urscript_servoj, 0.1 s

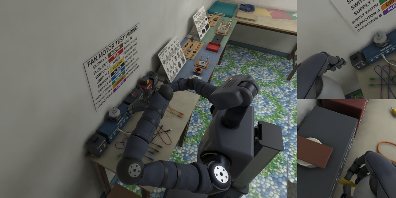R joints 58 47 -75 80 -134 72 -32, 630 -345 40, 46 33 -82, -11 -90 -42, 0, tips 15 35 106, 19 55 108, 7 45 62, -10 43 55, -22 42 51. L joints 112 28 -72 116 83 -105 85, 434 51 448, 0 0 -100, -100 0 0, 96, tips 15 12 123, 21 -106 124, 4 -106 125, -13 -107 122, -28 -104 102. Torso joints 731. Camera 187 614 1166, 25 -66 -70, -93 -37 1
servoj([1.0135, 0.8247, -1.3068, 1.3896, -2.3344, 1.2592, -0.5632]) # right
rq_move(255) # right
set_thumb([0.015, 0.035, 0.106]) # right
set_index([0.019, 0.055, 0.108]) # right
set_middle([0.007, 0.045, 0.062]) # right
set_ring([-0.010, 0.043, 0.055]) # right
set_little([-0.022, 0.042, 0.051]) # right
servoj([1.9610, 0.4874, -1.2601, 2.0268, 1.4465, -1.8367, 1.4886]) # left
rq_move(0) # left
set_thumb([0.015, 0.012, 0.123]) # left
set_index([0.021, -0.106, 0.124]) # left
set_middle([0.004, -0.106, 0.125]) # left
set_ring([-0.013, -0.107, 0.122]) # left
set_little([-0.028, -0.104, 0.102]) # left
set_torso([0.731])

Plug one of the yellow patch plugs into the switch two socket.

servoj([1.0246, 0.7988, -1.3033, 1.3354, -2.3271, 1.2451, -0.5911]) # right
set_thumb([0.020, 0.056, 0.093]) # right
set_index([0.023, 0.036, 0.094]) # right
set_middle([0.007, 0.046, 0.063]) # right
set_ring([-0.010, 0.043, 0.056]) # right
set_little([-0.021, 0.041, 0.051]) # right
servoj([1.9566, 0.4847, -1.2651, 2.0155, 1.4403, -1.8320, 1.4794]) # left
